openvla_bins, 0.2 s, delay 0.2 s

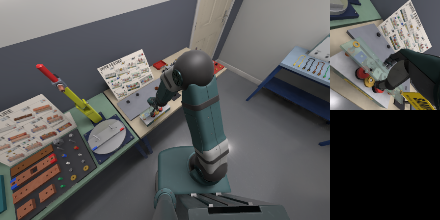R -81 -22 843, 13 44 89, -68 -61 41, 53, tips 16 11 124, 21 79 125, 4 79 125. Base. Head -2 57. Camera 804, 0 -54 -84

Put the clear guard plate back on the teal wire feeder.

128 132 134 128 128 128 100 128 128 128 128 128 128 128 128 128 128 128 128 128 128
